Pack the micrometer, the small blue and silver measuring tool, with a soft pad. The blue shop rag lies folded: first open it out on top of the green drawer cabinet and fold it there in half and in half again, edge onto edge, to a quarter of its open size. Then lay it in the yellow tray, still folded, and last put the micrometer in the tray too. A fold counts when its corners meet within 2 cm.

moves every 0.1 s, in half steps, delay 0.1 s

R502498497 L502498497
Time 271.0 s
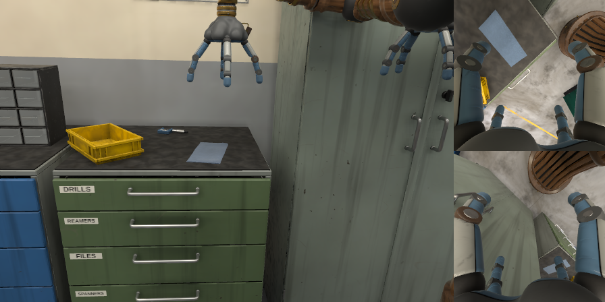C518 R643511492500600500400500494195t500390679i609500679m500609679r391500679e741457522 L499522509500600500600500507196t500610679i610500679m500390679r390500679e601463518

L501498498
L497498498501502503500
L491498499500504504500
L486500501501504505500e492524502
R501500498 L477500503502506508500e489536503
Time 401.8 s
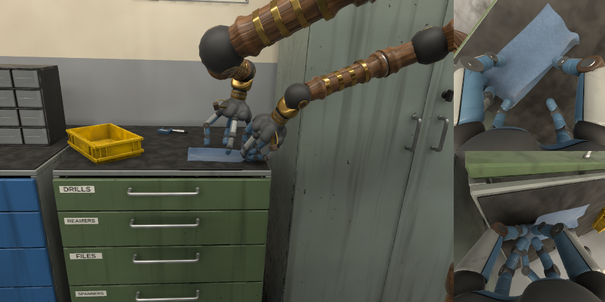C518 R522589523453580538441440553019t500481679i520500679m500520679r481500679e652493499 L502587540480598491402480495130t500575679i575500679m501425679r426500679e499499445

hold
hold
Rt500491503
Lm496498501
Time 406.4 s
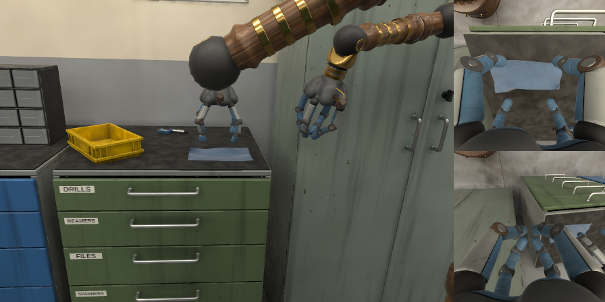C518 R566559491479595523428469562020t500480679i520500679m500520679r481500679e675473518 L494572524500600500435500424131t500575679i575500679m500425679r425500679e495506419

hold
hold
L505504503t500498500i498500500m500502500r502500500
L508514510t500492500i492500500m500508500r508500500
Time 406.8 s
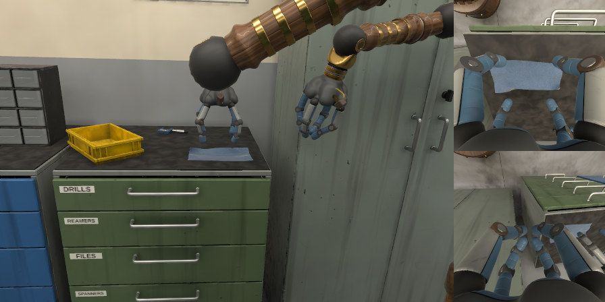C518 R566559491479595522428469562020t500480679i520500679m500520679r481500679e675473518 L494572524500600500434500425131t500575679i575500679m500425679r425500679e496506420

L509518512t500488500i488500500m500512500r512500500
L506518513t500488500i488500500m500512500r512500500
L506516513t500497500i495500500m500505500r505500500
L507516511t500487497i480500496m500520496r520500496
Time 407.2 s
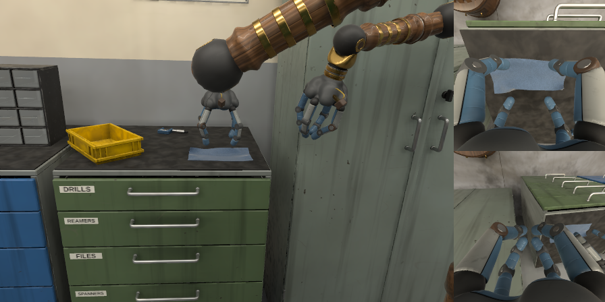C518 R566559491479595522428469562020t500480679i520500679m500520679r481500679e675473518 L495577528501600500434500425107t500563679i563500679m500436679r437500679e497507423

L507516511t500497500i497500500m500503500r503500500
L508516510t500490499i488500498m500512498r512500498
L507508504t500504502i507500502m500494502r494500502
L504500500t500503501i505500501
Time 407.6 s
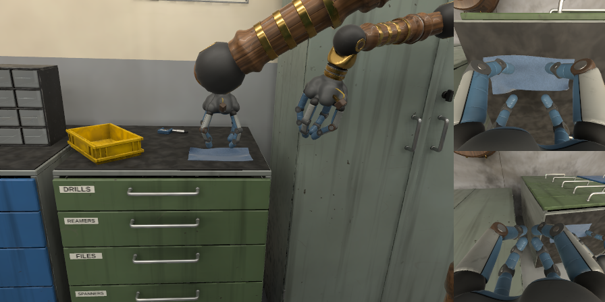C518 R566559491479595523428469562020t500480679i520500679m500520679r481500679e675473518 L496581530500600500434500425089t500555678i553500677m500447677r447500678e498509426

hold
hold
R508504491498500499500 L504514490t500497500i497500500m500503500r503500500
R517508484 L504532486t500495500i495500500m500505500r505500500
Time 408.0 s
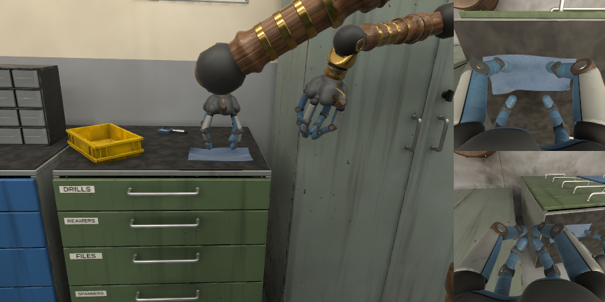C518 R566559491479595522428469562020t500480679i520500679m500520679r481500679e675474518 L496581530500600500434500425098t500559679i559500679m500441679r441500679e499509425

R519508481498500499500 L502534492t500495500r505500500
R519508481498500499500 L502528501t500496500i496500500m500504500r504500500
R519508481 L502524504t500494498i492500498m500508498r509500498
R519508481498500499500 L502520501t500498500i499500500m500502500r502500500
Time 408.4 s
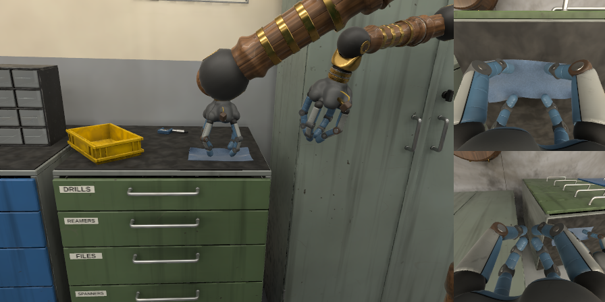C518 R570561487479596521428471563020t500480679i520500679m500520679r480500679e676476518 L497589529501600500434500425087t500553679i554500679m500447679r447500679e501512425

R518510483497500498500 L503510499i500500501
R518510483e498502499 L501502498502502501500r497500501
R519508481499500497500 L501500498500514500500t500502501r497500501e493488507
R516508482498500496500 L500500500500528500500r497500500
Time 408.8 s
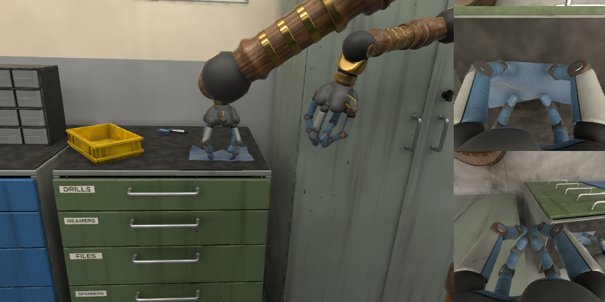C518 R573563483481596520428473563020t500480679i520500679m500520679r481500679e677477518 L497591530500600500433500426082t500551679i551500679m500449678r450500679e500512426

R516510482 L500502500500534500500i501500500m500498500r497500500
R518508483498500499500 L503500499500534500500m500499500
R518508483498500499500 L503500499500534500500r498500501
R518508483498500499500 L502500501500534500500m501499501
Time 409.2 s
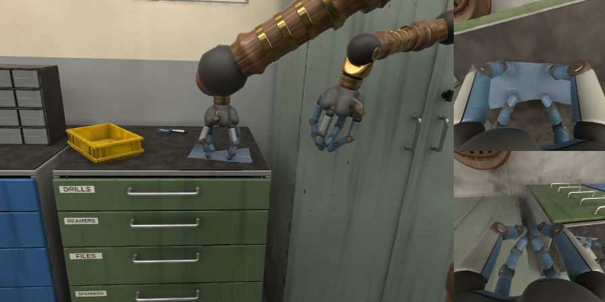C518 R577566479482597518427475564020t500480679i520500679m500520679r481500679e678479518 L496591530500600500416500445084t500552679i551500679m499448678r448500678e498509427

R519508481498500499500 L501500498501534498500
R517508480497500498500 L501500498501534498500
R517510480 L503502499500534500500t500502500r499499501
R518510483498500499500 L503502499500534500500i502500501m501498501e493482512
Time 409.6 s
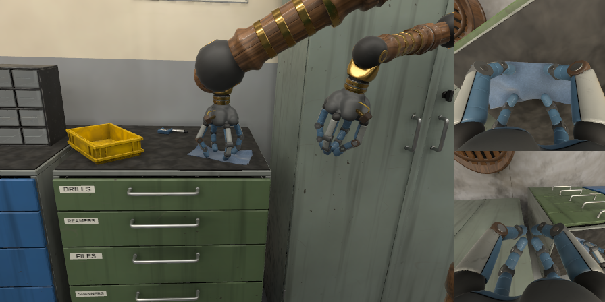C518 R580568475483597516427477564020t500480679i520500679m500520679r481500679e680481517 L496591531500600500405500469084t500552679i552500679m500448679r447501679e497506427

R518508483498500499500 L503502499500534500500m501498501
R518508483497500498500 L503502499500534500500i502500500m501498500
R518508483 L503502499500534500500r498499500
R518508483499500497500e498502499 L503502499500534500500
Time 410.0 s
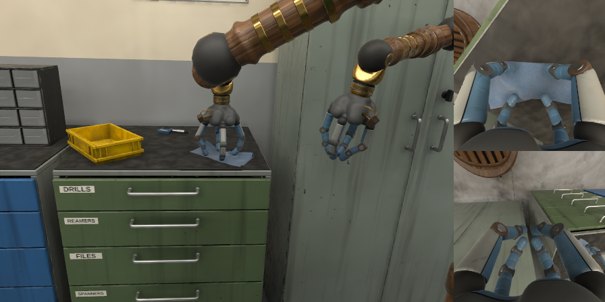C518 R584570472484598514427479564020t500480679i520500679m500520679r480500679e681483517 L496591531500600500400500494085t500553679i552500679m500448679r448500679e495503428

R519510481499500497500e498502499 L503500499500534500500
R517508480498500499500e501506498 L503500499500534500500t500501500r498499500
R516508482497500498500 L503500499500534500500t500501500i501501501
R518508483 L503500499500534500500t500500501
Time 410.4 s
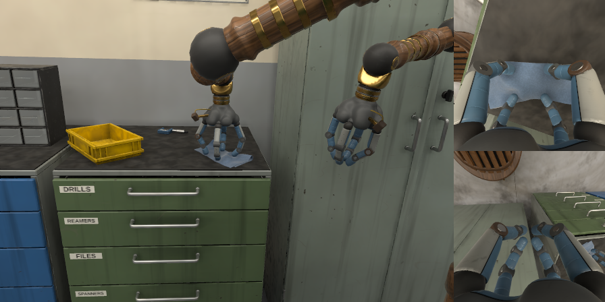C518 R587572468486598513426480565020t500480679i520500679m500520679r481500679e681484517 L496591532500600500402500520086t500553679i552500679m500448679r448500679e494500429

R519510481498500499500 L503500499500534500500t500500501r499499501
R518508483498500499500 L503500499500534500500
R511504490 L503502499500534500500t500500499
R503500495 L501502498500534500500
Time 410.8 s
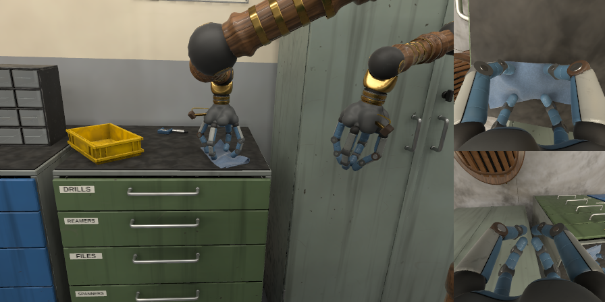C518 R591574464487598512426482565020t500480679i520500679m500520679r481500679e683486517 L496591532500600500411500545085t500552679i553500679m500448679r448500679e493498430

L501502498500534500500
L503502499500532500500e496486514
L503500499500520500500t500500501
hold
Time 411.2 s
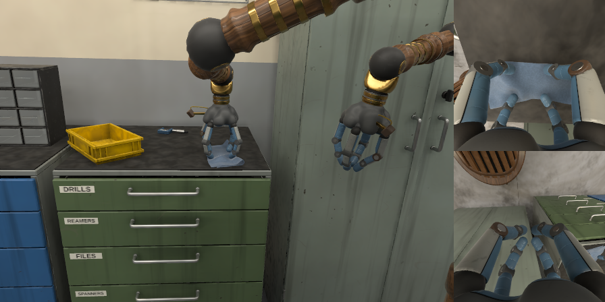C518 R590574464487598512426482565020t500480679i520500679m500520679r481500679e682486516 L496591532500600500424500565085t500552678i552500679m500448679r448499679e492495431

hold
Lm500499501
L502502497i500501500r498500500
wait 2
Lr499501500
R503500499
hold
R503500499 Lt500501499
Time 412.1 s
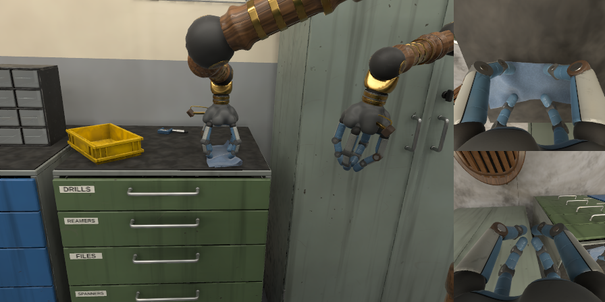C518 R591575464487598512426482565020t500480679i520500679m500520679r481500679e682486516 L496591532500600500425500566085t500552679i552500679m500448679r447500679e492495431

hold
Lm500499500
hold
R503510495 L503480495t500496501i494500500m500506500r505500500
R504530490 L505442489500498500500t500490501i489500500m500512500r511500500
R503542488e492520490 L503432483499488502500t500489501i488500500m500512500r512500500
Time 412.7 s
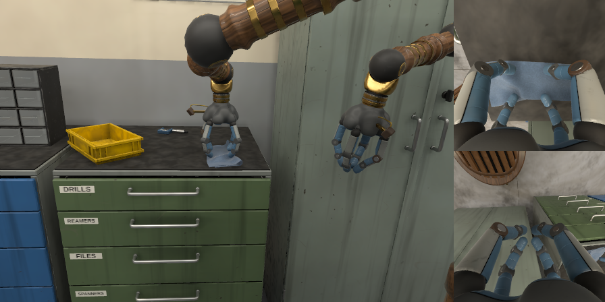C518 R591578464487598512426482565020t500480679i520500679m500520679r480500679e682488516 L496586532501600500424500565077t500549679i548500679m500452679r451500679e491493429

R504544486e490520489 L504458482498474503500t500488500i488500500m500513500r512500500
R504544486e494524487 L506482483496466502500t500488500i489500500m500511500r512500500
R503544488e497526486 L504492482497464501500t500489496i484500494m500516494r516500495
R503546488e496524488 L504494479497464501500t500498500i498500500m500502500r501500500
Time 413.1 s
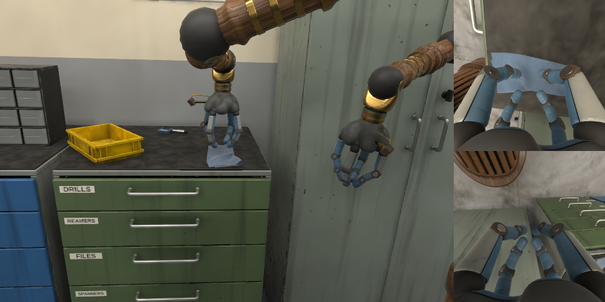C518 R591588461487598512426482565020t500480679i520500679m500520679r481500679e681493513 L496580528499600498411500546046t500533678i533500678m500468678r467500678e490493426

R504546486 L505494477496464502500t500499500i500499500m500501500r500500501
R504544486 L505494477496464502500t500491497i489500496m500512496r512500496
R504542486 L506496475496464502500t500499501i500500501m500499501r500500501
R504544486e494522487 L506496475498466503500t500496499i494500498m500506498r506500497
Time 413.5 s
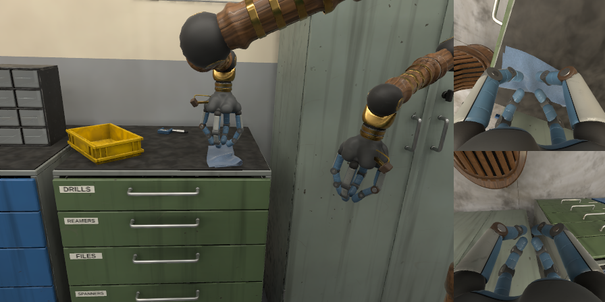C518 R591599459487598512426483565020t500480679i520500679m500520679r481500679e680500510 L497579523498600495402499519032t500527676i525500676m500476676r474500676e490495423

R503546488e492520486 L505496477498466503500t500505502i507500503m500492503r493500503
R502546489e495524485 L505496477496464502500t500503501r496500502
R504544486e496524484 L506496475496464502500
R504544486e496524484 L505496477496464502500
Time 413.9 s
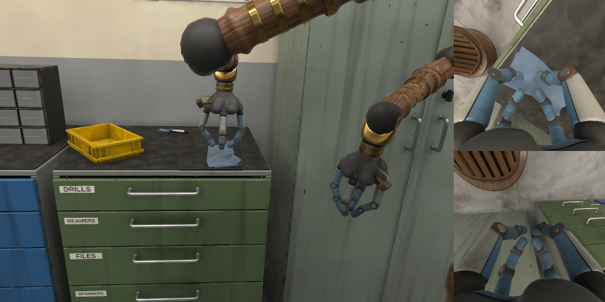C518 R591609456487598512426483565020t500480679i520500679m500520679r481500679e679505506 L498579518497600493400497491044t500532679i531500678m500469678r469500679e491498419

R503544488e494524482 L505496477497464501500
R504534490 L506496475497466501500
R503514495 L506496475496466502500
L505498477496464502500e504510493
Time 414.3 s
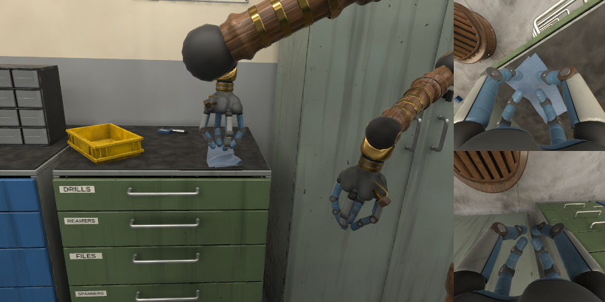C518 R591617454487598512426482565020t500480679i520500679m500520679r481500679e678509504 L498578513499600490407495464045t500532679i532500678m500468678r468500679e493501416

L505496477496464502500e502508492
L505496477498464503500
L506496475498464503500
L506496475496466502500
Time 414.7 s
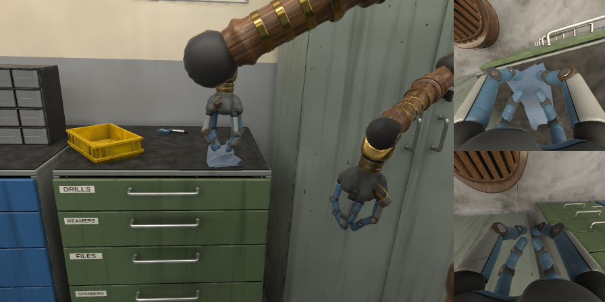C518 R591616454487598512426482565020t500480679i520500679m500520679r481500679e678509504 L499578508499599488421492439045t500532679i532500678m500468678r468500679e494504412

L503496476496466502500
L503496483497472501500
L504498490
hold
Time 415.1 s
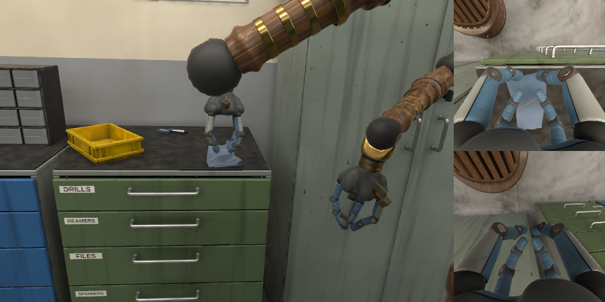C518 R591616454487598512426482565020t500480679i520500679m500520679r481500679e678509504 L499578504501599486434491425045t500532679i532500678m500468678r468500679e495507409

hold
hold
L504496498
hold
Re496502502 Le497502505
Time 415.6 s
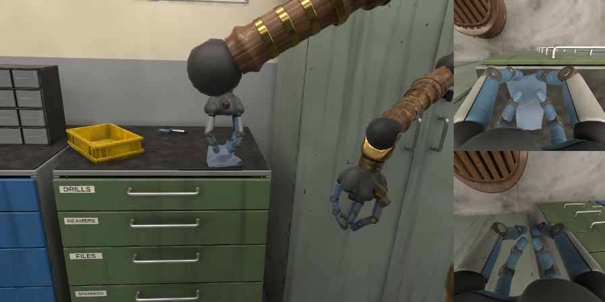C518 R591616454487598512426482565020t500480679i520500679m500520679r481500679e678509504 L499578504501599486434491426045t500532679i532500678m500468678r468500679e495507410

Re497508505 Le494508506
R501496498e499512506 Le494512506
Re499512506 L503496499e494514506
Re498514508 Le494516506
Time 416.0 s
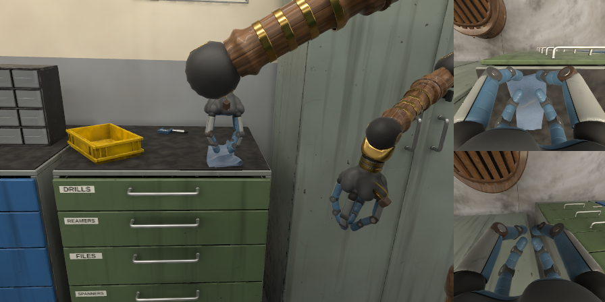C518 R591616455487598512426482565020t500480679i520500679m500520679r481500679e679511505 L499578504501599486434491426045t500532679i532500678m500468678r468500679e494510410

Re496518510 Le491520506
Re498520511 L501496498e491522506
Re498520511 Le491522506
Re496520510 Le491522506
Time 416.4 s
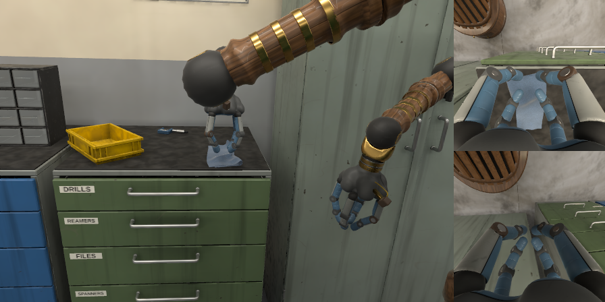C518 R591616454486598512426482565020t500480679i520500679m500520679r481500679e679515508 L499577504501599487434491426045t500532679i532500678m500468678r468500679e492514410

Re496522510 Le493524507
Re496522510 Le492524509
Re496522510 Le492524509
Re496522510 Le492524509
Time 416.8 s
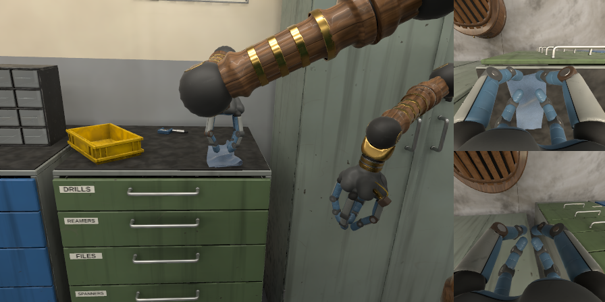C518 R591616454486598512426482565020t500480679i520500679m500520679r481500679e679520510 L499577504501599486434491426045t500532679i532500678m500468678r468500679e490520411

Re496522510 Le492522509
Re496522507 Le492522509
Re496520507 Le493522507
Re496518507 Le493520507
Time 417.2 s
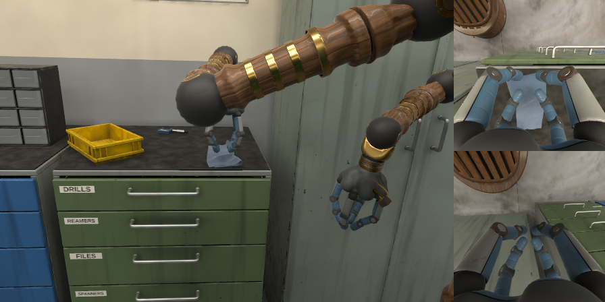C518 R591616454487598512426482565020t500480679i520500679m500520679r481500679e678525512 L499577504501599486434491426045t500532679i532500678m500468678r468500679e489525412

Re497516505 Le495518509
Re497514505 Le495514509
R501502498e496512502 L504500498e496512507
Re496510502 Le499510506
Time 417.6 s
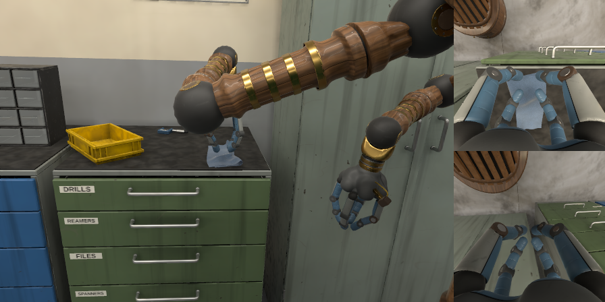C518 R591616454487598512426482565020t500480679i520500679m500520679r481500679e678529513 L499577504501599486434490426045t500532679i532500678m500468678r468500679e488528412

hold
Re499504502 Le500504504
hold
hold
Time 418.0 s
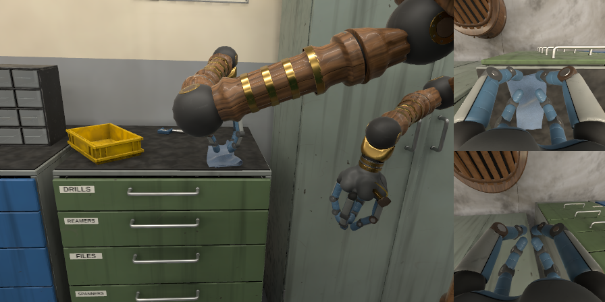C518 R591616454487598512426482565020t500480679i520500679m500520679r481500679e678529513 L499577504501599486434491426045t500532679i532500678m500468678r468500679e487529413

hold
hold
L495516501e495488501
L488530504501498503500e489474498
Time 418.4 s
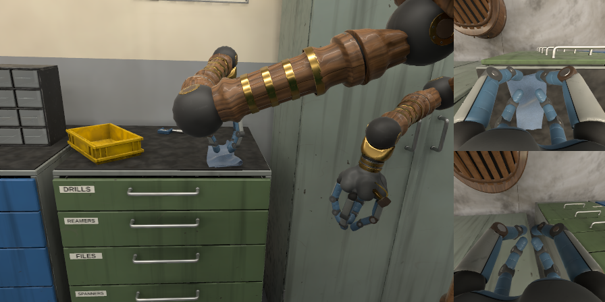C518 R591616454487598512426482565020t500480679i520500679m500520679r481500679e678529513 L499578505501599486434491426045t500532679i532500678m500468678r468500679e487529413

L490530501e491476499
L498526499500500500500e495486497
L502524497e497490498
L504524498e497490498
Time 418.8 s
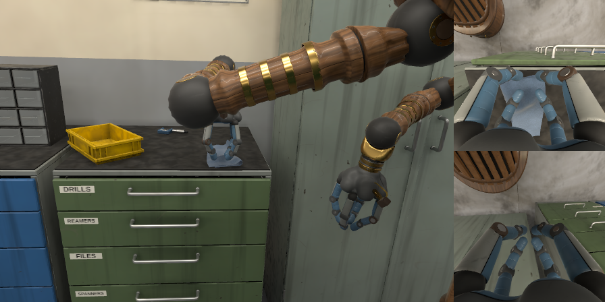C518 R591616454487598512426482565020t500480679i520500679m500520679r481500679e678529513 L497586505501599486434490425045t500532679i532500678m500468678r468500679e485524412

L504524498e497492501
L501520498e497492501
L501512498e499496502
L502502497e499498497
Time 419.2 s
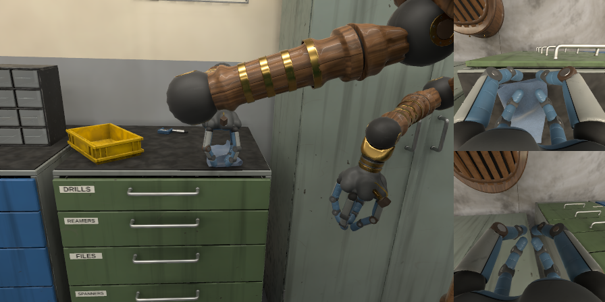C518 R591616454487598512426482565020t500480679i520500679m500520679r481500679e678529513 L497590505501599486434490425044t500532679i532500678m500468678r469500679e485522412

L502502485506500501500e499500478
L503504476512500500500m500499501e498498457
L504504470513500501500e502504447
L503504472513500501500r498500500e506512445
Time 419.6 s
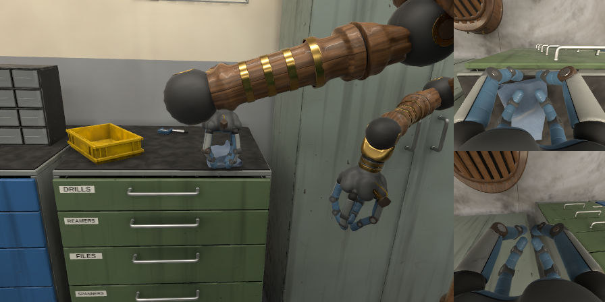C518 R591616454487598512426482565020t500480679i520500679m500520679r481500679e678529513 L497591502500600493434495425044t500532679i532500678m500469678r469500679e484521403

L504506479521500501500m500498502r498500501
L503508488528500501500
R503498499 L502510489531500503500
L502510492529500502500m501497502e526530427
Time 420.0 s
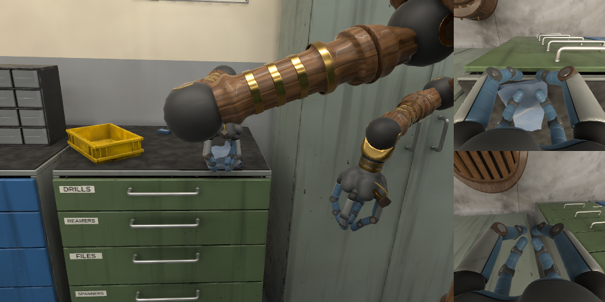C518 R591616454487598512426482565020t500480679i520500679m500520679r481500679e678529513 L497592500499599513434509425044t500532679i532500678m500469678r468500679e488528387

L504506500521502504500e498468457
L507506504512502503500e471402487
L504506500509500501500m501496502e464370497
L501504491507498500500m501495502e473370502
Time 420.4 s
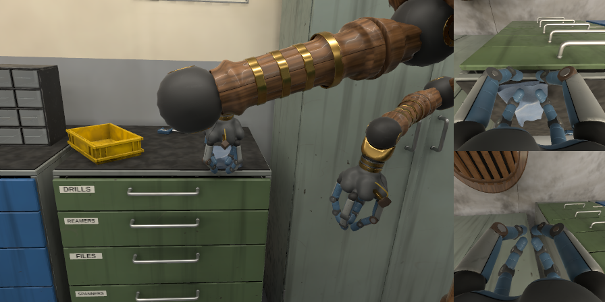C518 R591616454487598512426482565020t500480679i520500679m500520679r481500679e678530513 L498592500497597526434517427042t500532679i532500678m500471678r467500679e485511380

L498504487505498499500m501494503e486408501
L499504490505500499500e497462493
L501504494507500500500m502496502r500500499e502488489
L503506495507500500500e502494492
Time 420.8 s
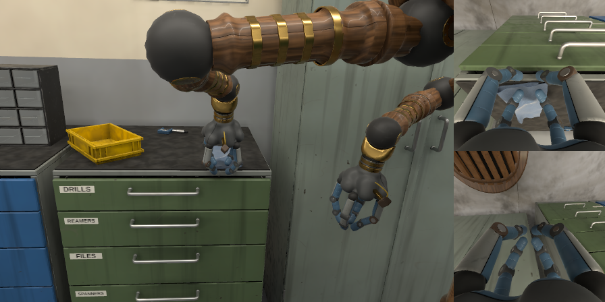C518 R591616454487598512426482565020t500480679i520500679m500520679r481500679e678529513 L497593499498595531434522428046t500532679i532500678m499467679r467500679e483498378

L502506497511500502500e498460492
L501508494520500503500m503498501r501500500e498416496
L501510491526500504500e500404500
L502510489528500503500m503499501e503420502
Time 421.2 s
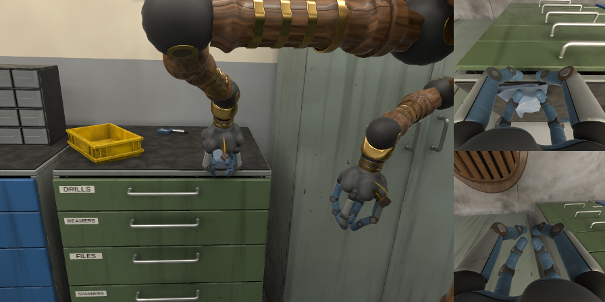C518 R591616454487598512426482565020t500480679i520500679m500520679r481500679e678529513 L497594499496590544434531431047t500532679i532500678m499465680r468500679e484483376

L504508490525502501500e504448500
L504506493513502501500m503501500e501476505
L505502496r500501500
Lm504503499
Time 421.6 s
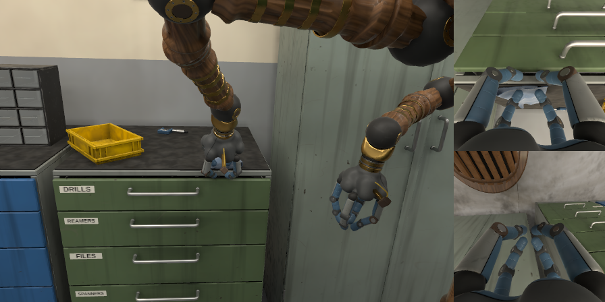C518 R591616454487598512426482565020t500480679i520500679m500520679r481500679e678529513 L497595498496584555434539436048t500532679i532500678m499465680r468499679e484476375

hold
L504500498500500500500t500496500i497500500m502507499r504501500
L503500495502500501500t500495500i496500500m501507499r505501500e499492506
L501502494504500500500t500495500m501507499e499488509
L501502494t500495500i496500500m501508499r506500500e499490509
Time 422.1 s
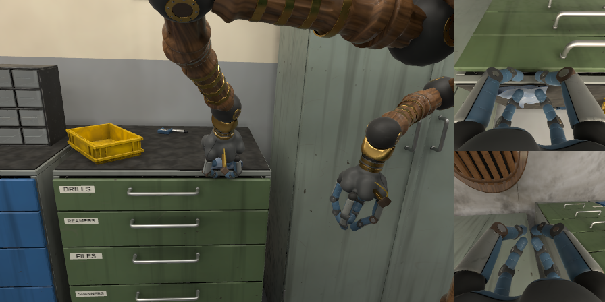C518 R591616454487598512426482565020t500480679i520500679m500520679r481500679e678529513 L498594498496583556434540437040t500528679i529500678m499469680r470500679e485474375

L502502492502500501500t500495500i496500500m501507499r506501499e499492509
L504502493503500502500t500495500i496500500m501502499r507501499e498486511
L504502493t500495500i496500500r508501499
L503500495500500500500t500495500i496500500
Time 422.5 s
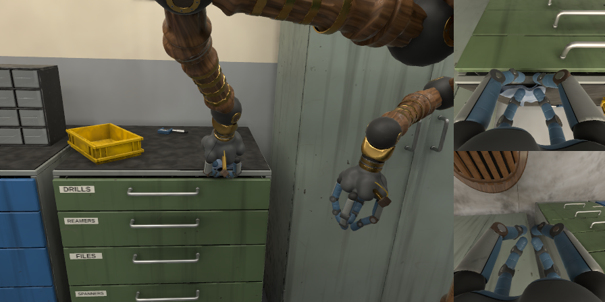C518 R591616454487598512426482565020t500480679i520500679m500520679r481500679e678529513 L498594497496581559433541438031t500522679i525500679m498472680r473499680e485472375

L503500495t500495500i496500500r508502498
L503500495t500495500i495500500r510502498e498492511
L503498495t500495500i495500500e498490511
L503498495t500495500i495500500r509503498e498490511
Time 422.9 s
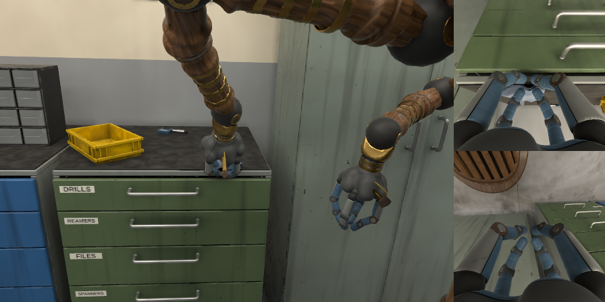C518 R591616454487598512426482565020t500480679i520500679m500520679r481500679e678529513 L497594496496581559433541438025t500516679i520500679m500472679r475497681e485471375

L504500493t500495500i495500500r510503498e499492506
Lt500495500i495500500r509503498e498494511
L503500495t500495500i495500500r510503498
Lt500494500i494500500r512503497
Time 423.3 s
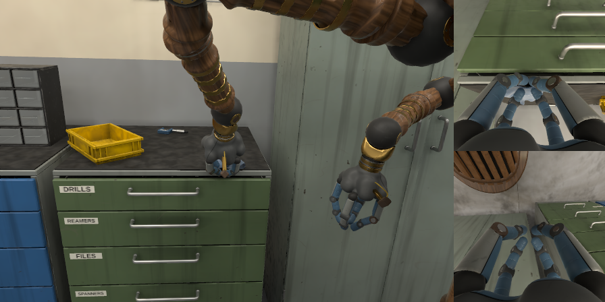C518 R591616454487598512426482565020t500480679i520500679m500520679r481500679e678529513 L498593495496581559433541438020t500511680i515500679m500472679r479497682e485470375

Lt500494499i494500499r512503497
Lt500492500i493501499r506504497
Li491501500r506504496
Li490502500
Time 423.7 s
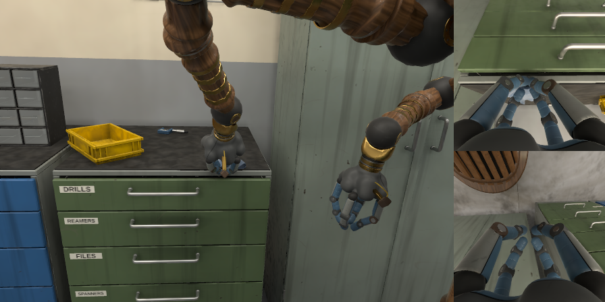C518 R591616454487598512426482565020t500480679i520500679m500520679r481500679e678529513 L497593495495581559433541438016t500507682i513498681m500472679r481496682e485470375

Li488502498m500501500r508504497
Lt500489495i486502491m500508497r516504493
Lt500482490i478502483m500516492r524504487
Lt500477487i471503478m500522488r530504482
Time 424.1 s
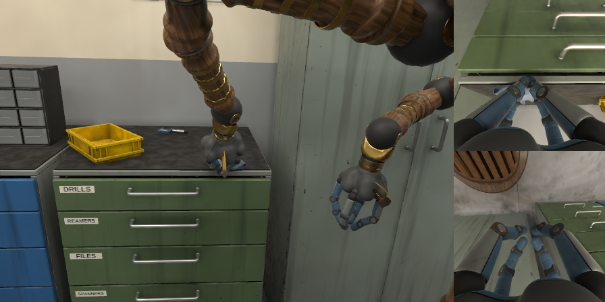C518 R591616454487598512426482565020t500480679i520500679m500520679r481500679e678529513 L497593495496581559433541438011t500506682i510496683m500475678r483495681e485469375

Li472505480r528505483
Li473506482m500517491
hold
hold
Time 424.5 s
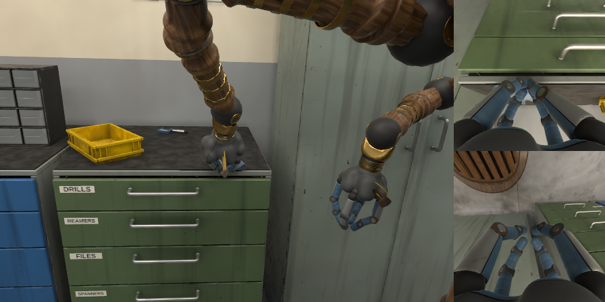C518 R591616454487598512426482565020t500480679i520500679m500520679r481500679e678529513 L498593495496581559433542438005t500503681i510494681m499479676r484494680e485469375

L504502500500500500500
hold
hold
hold
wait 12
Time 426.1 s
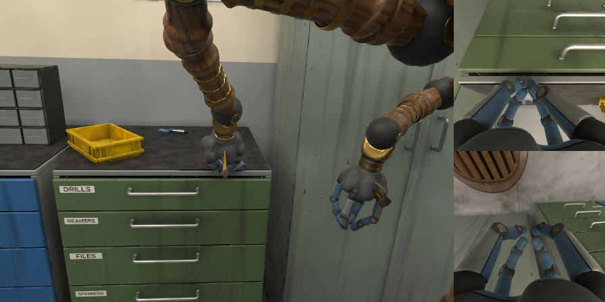C518 R591616454487598512426482565020t500480679i520500679m500520679r481500679e678529513 L498593495496581559434542438005t500503681i510494681m499479676r484494680e485470375

hold
hold
hold
hold
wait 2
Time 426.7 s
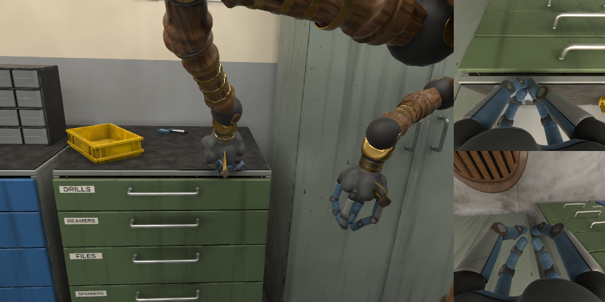C518 R591616454487598512426482565020t500480679i520500679m500520679r481500679e678529513 L498593495496581559434542438005t500503681i510494681m499479675r484494680e485470375

hold
hold
hold
hold
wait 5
